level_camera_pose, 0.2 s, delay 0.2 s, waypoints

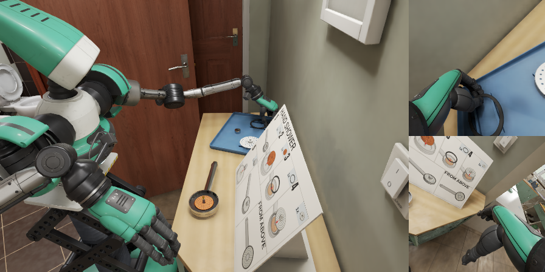R -144 420 305, 0 100 0, 97 0 -26, 96, tips 15 -12 123, 21 106 124, 4 106 125, -13 107 122, -28 104 102. L 249 592 1013, 0 100 0, -95 0 30, 3, tips 15 -37 125, 25 -53 126, 6 -55 126, -10 -40 66, -21 -39 60. Base. Camera 611, -4 53 85, 100 8 0
R464605326500600500597500474096t500500500i500500500m500500500r500500500l500500500 L562648503500600500405500530003t500500500i500500500m500500500r500500500l500500500 B500500500

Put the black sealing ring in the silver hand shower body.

R464605326500600500597500475096 L562643503500600500405500530000t502487495i497507498m499505497r500500498l501500497
